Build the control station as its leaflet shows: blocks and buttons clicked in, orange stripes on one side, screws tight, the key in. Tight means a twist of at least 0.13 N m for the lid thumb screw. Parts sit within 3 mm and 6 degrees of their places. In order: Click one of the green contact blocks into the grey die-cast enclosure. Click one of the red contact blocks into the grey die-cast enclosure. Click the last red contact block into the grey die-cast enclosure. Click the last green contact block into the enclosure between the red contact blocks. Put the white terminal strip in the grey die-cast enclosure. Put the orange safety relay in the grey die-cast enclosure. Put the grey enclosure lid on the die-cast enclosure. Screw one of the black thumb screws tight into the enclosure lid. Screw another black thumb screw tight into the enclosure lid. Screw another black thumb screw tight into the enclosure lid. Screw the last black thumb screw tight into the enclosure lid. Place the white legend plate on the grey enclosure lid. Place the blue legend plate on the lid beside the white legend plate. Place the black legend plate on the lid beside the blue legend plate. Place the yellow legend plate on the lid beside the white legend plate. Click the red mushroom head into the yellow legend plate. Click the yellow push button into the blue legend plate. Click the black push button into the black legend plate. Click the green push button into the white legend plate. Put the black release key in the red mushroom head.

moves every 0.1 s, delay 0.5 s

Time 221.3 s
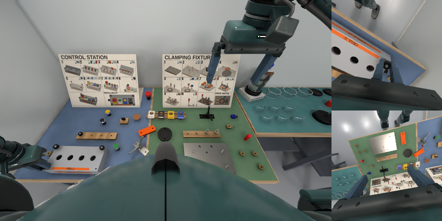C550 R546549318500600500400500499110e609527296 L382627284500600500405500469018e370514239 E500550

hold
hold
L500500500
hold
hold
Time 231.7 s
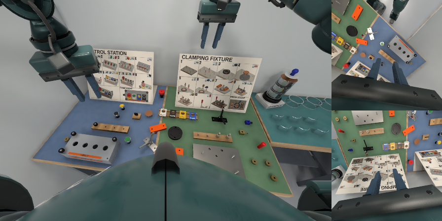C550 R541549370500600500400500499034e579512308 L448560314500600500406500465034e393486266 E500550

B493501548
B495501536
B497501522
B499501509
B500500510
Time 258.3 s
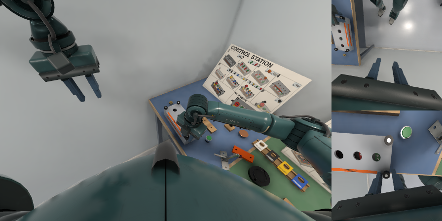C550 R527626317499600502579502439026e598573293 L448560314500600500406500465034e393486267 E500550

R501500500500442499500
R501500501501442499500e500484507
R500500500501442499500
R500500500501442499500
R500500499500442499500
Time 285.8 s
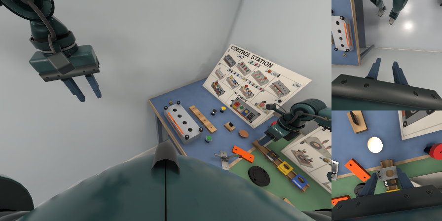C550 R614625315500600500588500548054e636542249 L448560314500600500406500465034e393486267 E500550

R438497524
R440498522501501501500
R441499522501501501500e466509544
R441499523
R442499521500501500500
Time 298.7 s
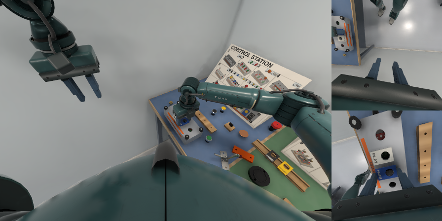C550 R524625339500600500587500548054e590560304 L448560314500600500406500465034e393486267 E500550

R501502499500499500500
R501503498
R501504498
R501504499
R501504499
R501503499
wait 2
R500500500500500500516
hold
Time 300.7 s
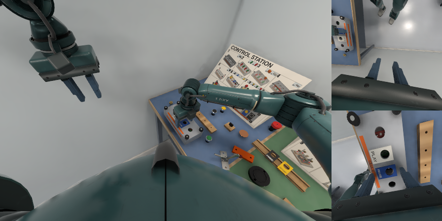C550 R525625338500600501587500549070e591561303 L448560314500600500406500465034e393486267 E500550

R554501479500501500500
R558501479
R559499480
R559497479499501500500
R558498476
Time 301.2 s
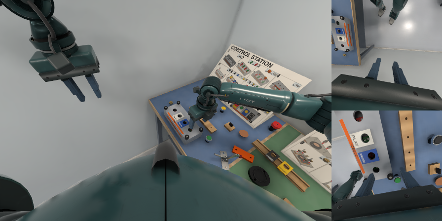C550 R542620331500600500587500548070e605557296 L448560314500600500406500465034e393486267 E500550

R559500476500501500500
R559502477500501500500
R558502477
R555502478500501499500
R550502481500501499500
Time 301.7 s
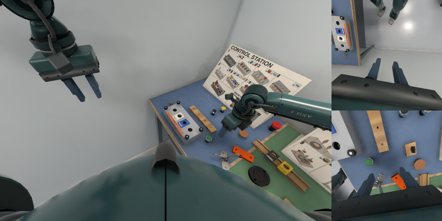C550 R574619320500600500588500547070e627550272 L448560314500600500406500465034e393486267 E500550

R545504483
R538506485500501500500
R531508488
R521512492
R513516496
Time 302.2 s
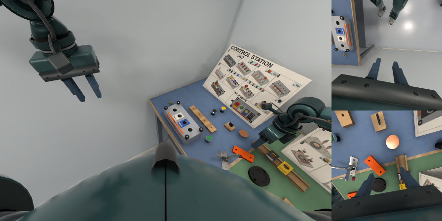C550 R605620308500600501589500546070e636539246 L448560314500600500406500465034e393486267 E500550

R506516499
R502513500
R501508500
hold
hold
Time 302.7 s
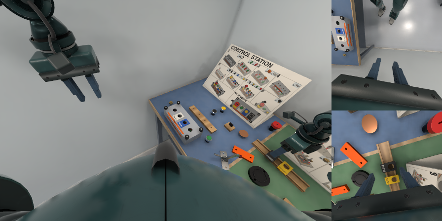C550 R621625301500600501589500545070e637534236 L448560314500600500406500465034e393486267 E500550

hold
hold
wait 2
R500505499500499500500
R500511499500497500500
R501515500
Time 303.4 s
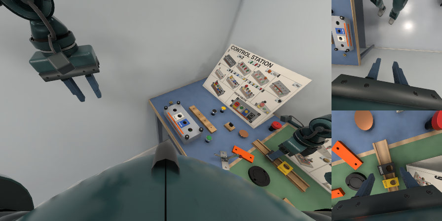C550 R622629301500600501589500545070e637535238 L448560314500600500406500465034e393486267 E500550

R501515501
R500513501
R500509501
R501505500
hold
R500500500
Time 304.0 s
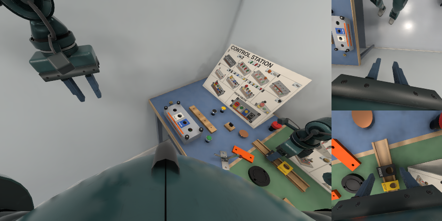C550 R623633301500600501588500547070e637536239 L448560314500600500406500465034e393486267 E500550

hold
R500500500500500500460
R500500500500500500460
R500500500500500500460
R500500500500500500460
R500500500500500500490
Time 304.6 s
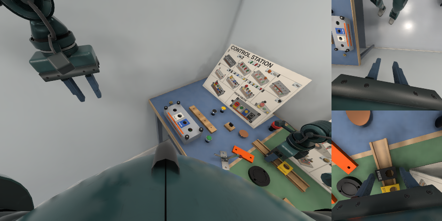C550 R623638301500600501588500547070e637538241 L448560314500600500406500465034e393486267 E500550

R500500500500500500490
R500500500500500500490
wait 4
R499492500
R499483500
R497475500
R493470500
R480471505
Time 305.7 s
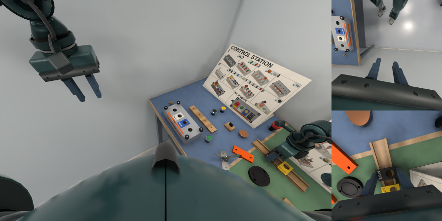C550 R623638301500600501588500547054e637538241 L448560314500600500406500465034e393486267 E500550

R466475511
R453483515
R445490516499499500500
R442495515e496517537
R442498515e493515541
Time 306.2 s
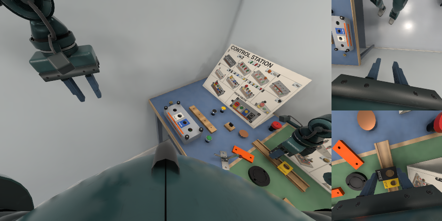C550 R621628301500600501588499547054e637535237 L448560314500600500406500465034e393486267 E500550

R443498518
R443498520
R442498519500499501500
R441499517
R443499515
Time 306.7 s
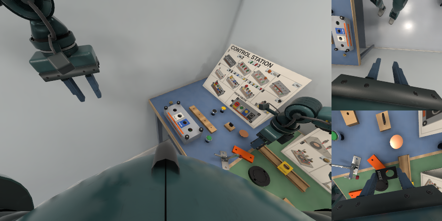C550 R596619308500600500588500548054e636541249 L448560314500600500406500465034e393486267 E500550

R444500515
R448500515
R454500514
R461501512e469504527
R467503511
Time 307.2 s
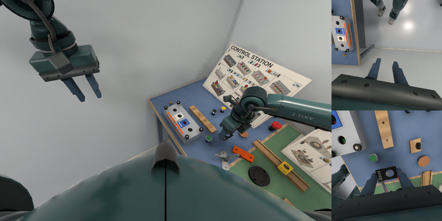C550 R564618318500600500587500549054e625550275 L448560314500600500406500465034e393486267 E500550

R476508508
R484513505
R492514502
R497511500
R500507500
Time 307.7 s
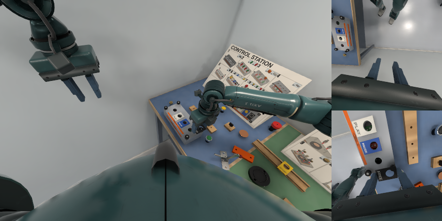C550 R538618325500600500587500549054e607556295 L448560314500600500406500465034e393486267 E500550

R501502500
hold
hold
R500500500
hold
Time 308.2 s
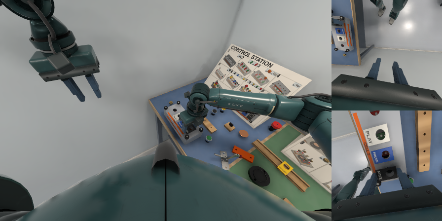C550 R530624328500600500587500549054e599560299 L448560314500600500406500465034e393486267 E500550

hold
R499502500
R499503501
R499504501
R499505500
hold
R500502500
hold
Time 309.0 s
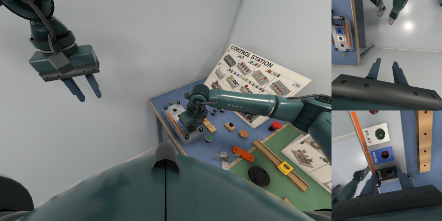C550 R530625328500600500587500549054e599560299 L448560314500600500406500465034e393486267 E500550

hold
hold
R500501500
R500502500
hold
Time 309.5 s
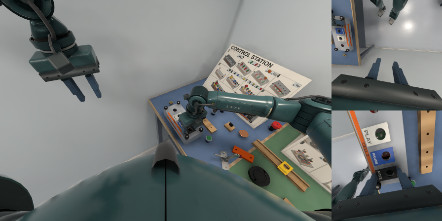C550 R530627328500600500587500549054e599561299 L448560314500600500406500465034e393486267 E500550

hold
R500500500500500500516
hold
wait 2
R500499500
R501492499
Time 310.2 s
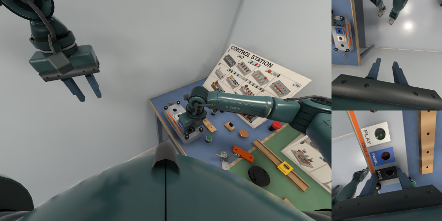C550 R530627328500600500587500549054e599561299 L448560314500600500406500465034e393486267 E500550

R504484499
R515482498
R528485497
R541491498
R550497499
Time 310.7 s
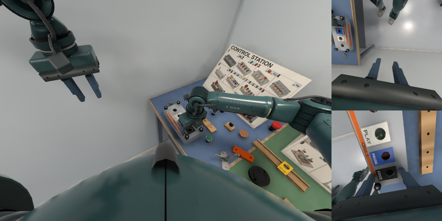C550 R530627328500600500587500549070e599561299 L448560314500600500406500465034e393486267 E500550

R557501496
R561501494
R563500493
R564499492
R563499487
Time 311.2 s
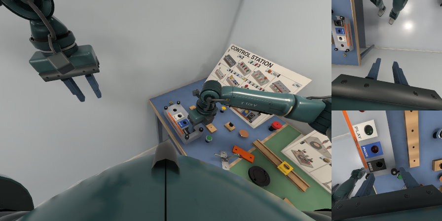C550 R538620327500600500587500549070e608556293 L448560314500600500406500465034e393486267 E500550

R562500480500501499500
R557501471
R554502465
R552502461
R550502460
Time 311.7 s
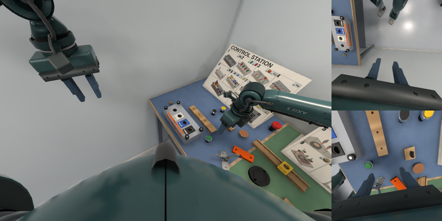C550 R574620324499600500587500549070e627550272 L448560314500600500406500465034e393486267 E500550

R545502462
R541503465
R536505471e498487470
R531507476
R522512483
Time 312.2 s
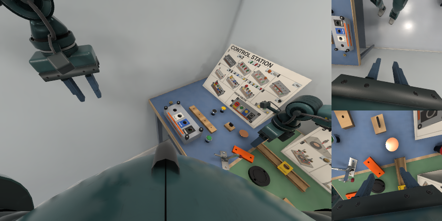C550 R605620308500600500588500548070e637539245 L448560314500600500406500465034e393486267 E500550

R514517488
R506516495
R500512499
R498507500
hold
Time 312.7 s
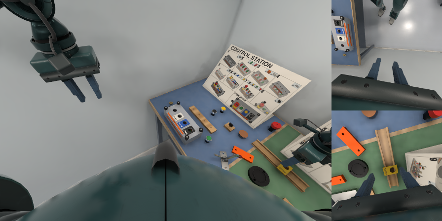C550 R626623291500600501588500548070e636530226 L448561315500600500406500465034e393486267 E500550

R500500500
hold
hold
hold
hold
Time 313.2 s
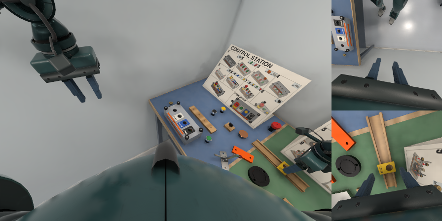C550 R629630288500600500588500548070e636530227 L448561314500600500406500465034e393486267 E500550

R500505501500501500500
R501511501
R500515501
R499516501
R500513500
R501509500
R501505500
hold
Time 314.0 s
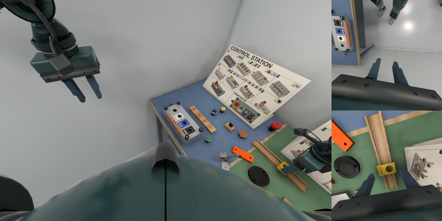C550 R630632288500600500588500547070e637531229 L448561314500600500406500465034e393486267 E500550

hold
hold
R500500500500500500460
R500500500500500500460
R500500500500500500460
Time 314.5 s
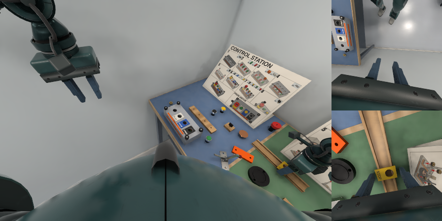C550 R630638288500600500588500547070e637533232 L448561314500600500406500465034e393486267 E500550

R500500500500500500460
R500500500500500500490
R500500500500500500490
R500500500500500500490
hold
hold
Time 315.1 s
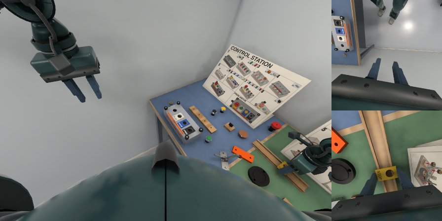C550 R630639288500600500588500547054e637533232 L448561314500600500406500465034e393486267 E500550

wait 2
R499491501
R498481502
R496472503
R491467505
R478470513
R463476522
R452487529
R447496531
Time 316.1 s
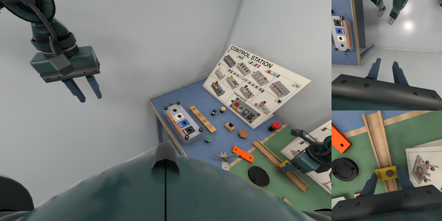C550 R629633289500600500588500547054e637532230 L448561314500600500406500465034e393486267 E500550

R447500532
R446500533
R442498535500499501500
R440497536
R441496535e477520559
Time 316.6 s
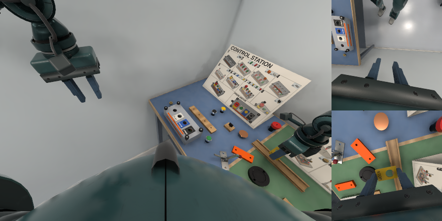C550 R611621299500600500588500547054e637533233 L448561314500600500406500465034e393486267 E500550

R442495536
R443495537
R443498537
R444499536501499500500
R446499535
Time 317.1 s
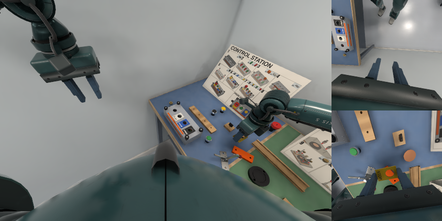C550 R580620317499600500588501548054e633546261 L448561314500600500406500465034e393486267 E500550

R446500533
R447502531
R451501531
R456500531
R460501527
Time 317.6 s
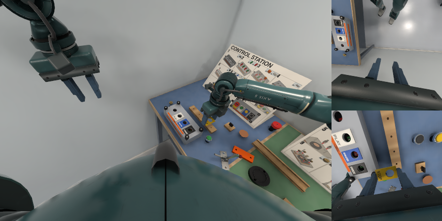C550 R550618337500600500587500549054e613554290 L448560314500600500406500465034e393486267 E500550

R465504521
R474509516
R484514512
R493516507
R498515502
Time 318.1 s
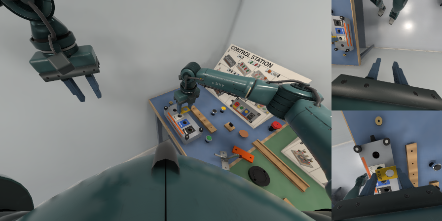C550 R525618352500600500587500549054e585556307 L448560314500600500406500465034e393486267 E500550

R499509500
hold
R500500500
hold
hold
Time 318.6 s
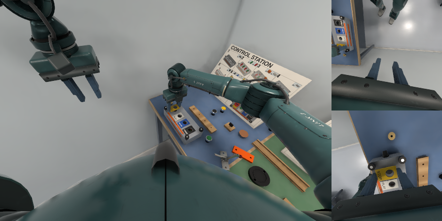C550 R513624360500600500587500549054e569558310 L448560314500600500406500465034e393486267 E500550

hold
hold
R500500499
R500501498499499499500
R500503498
R500503498500500500500
R501503499
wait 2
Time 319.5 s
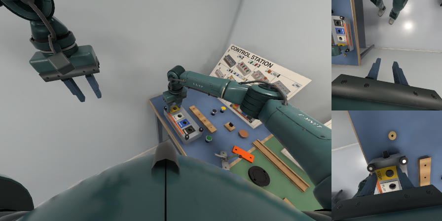C550 R512626360500600501587500549054e568559310 L448560314500600500406500465034e393486267 E500550

hold
hold
R499501499
hold
hold
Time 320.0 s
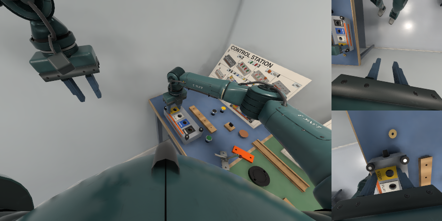C550 R513627359500600500587500549054e568560310 L448560314500600500406500465034e393486267 E500550

hold
R500500500500500500514
R500500500500500500512
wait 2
R501496501
R501488502
R501486502
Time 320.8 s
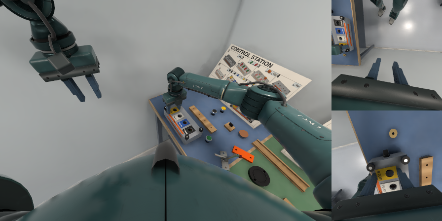C550 R512627359500600500587500549054e568560310 L448560314500600500406500465034e393486267 E500550

R500492500
hold
R500500500
hold
R505494497500499500490
